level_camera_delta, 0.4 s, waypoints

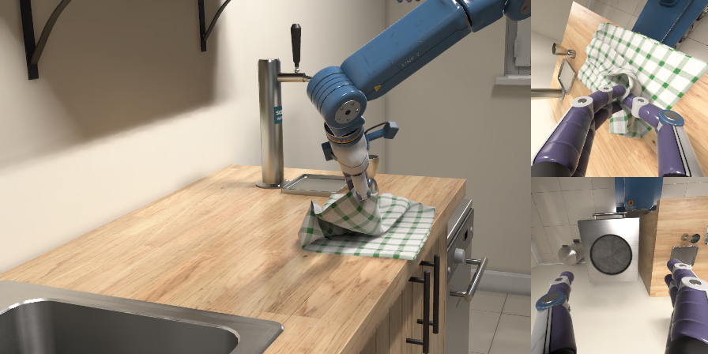R 375 6 1960, 0 100 0, -41 0 -91, 126, tips 0 -75 146, 12 74 147, -12 74 147. L 150 319 1242, 22 74 64, 17 61 -77, 0, tips 0 14 144, 12 0 146, -12 1 146. Camera 1340, -1 23 97, 100 4 0

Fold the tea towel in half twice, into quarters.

R499500501500500500500 L512511489507504503500t500482491i500516491m500516491
